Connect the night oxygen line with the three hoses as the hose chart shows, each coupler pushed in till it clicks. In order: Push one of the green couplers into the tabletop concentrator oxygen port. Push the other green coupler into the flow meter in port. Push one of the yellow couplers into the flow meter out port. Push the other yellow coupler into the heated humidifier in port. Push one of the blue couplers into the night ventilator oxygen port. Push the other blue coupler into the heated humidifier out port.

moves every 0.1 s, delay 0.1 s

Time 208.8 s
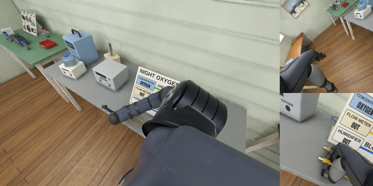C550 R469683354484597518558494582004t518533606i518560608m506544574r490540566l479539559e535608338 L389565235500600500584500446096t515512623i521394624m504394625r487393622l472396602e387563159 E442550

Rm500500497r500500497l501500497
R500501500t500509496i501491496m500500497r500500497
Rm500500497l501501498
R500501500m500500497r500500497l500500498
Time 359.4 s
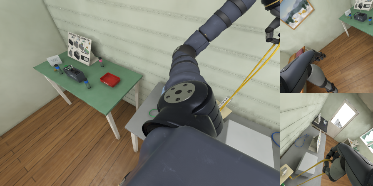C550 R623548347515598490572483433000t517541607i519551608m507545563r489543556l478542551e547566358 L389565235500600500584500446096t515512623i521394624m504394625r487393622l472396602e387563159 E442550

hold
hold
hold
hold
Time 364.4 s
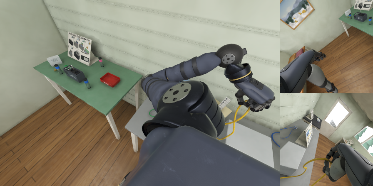C550 R600588305520596481569472433000t517541607i519550608m507545563r489543556l478542551e512596347 L389565235500600500584500446096t515512623i521394624m504394625r487393622l472396602e387563159 E442550

R499501499
hold
hold
hold
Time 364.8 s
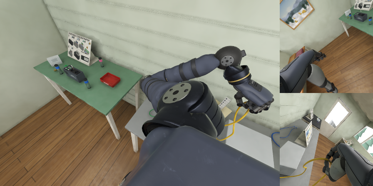C550 R599588304520596481568472433000t517541607i519550608m507545563r489543556l478542551e511597346 L389565235500600500584500446096t515512623i521394624m504394625r487393622l472396602e387563159 E442550

hold
R501500500
R501501500
hold
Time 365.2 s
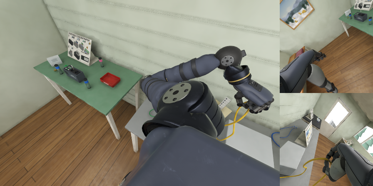C550 R600588304520596481568472433000t517541607i519550608m507545563r489543556l478542551e511597346 L389565235500600500584500446096t515512623i521394624m504394625r487393622l472396602e387563159 E442550

hold
hold
R501496499500500501500
R501493498501500501500
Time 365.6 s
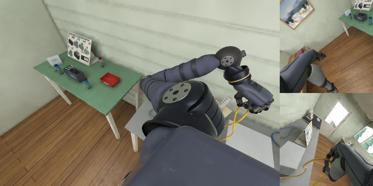C550 R600588304520596481569472433000t517541607i519550608m507545563r489543556l478542551e511597346 L389565235500600500584500446096t515512623i521394624m504394625r487393622l472396602e387563159 E442550

R502490495501500501500
R503487493501500501500
R503486492501500502500
R502487492501500502500
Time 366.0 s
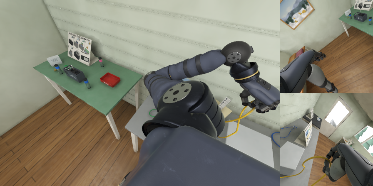C550 R600584302519597482569474432000t517541607i519550608m507545563r489543556l478542551e516594349 L389565235500600500584500446096t515512623i521394624m504394625r487393622l472396602e387563159 E442550

R502487492502500502500
R502487492
R503487492501500502500
R503487492501500502500
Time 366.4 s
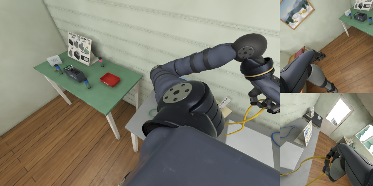C550 R601578298516598485570478432000t517541607i519550608m507545563r489543556l478542551e523588353 L389565235500600500584500446096t515512623i521394624m504394625r487393622l472396602e387563159 E442550

R502487491501500502500
R502487491502501501500
R502487491502501501500
R501488491502501502500
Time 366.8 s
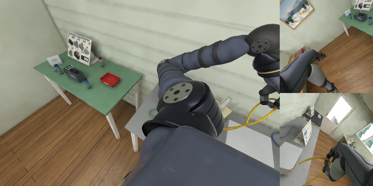C550 R602572295513598487570481431000t517541607i519550608m507545563r489543556l478542551e531581356 L389565235500600500584500446096t515512623i521394624m504394625r487393622l472396602e387563159 E442550

R501488491502502502500e521488502
R502488491
R502490492501501501500
R501493494
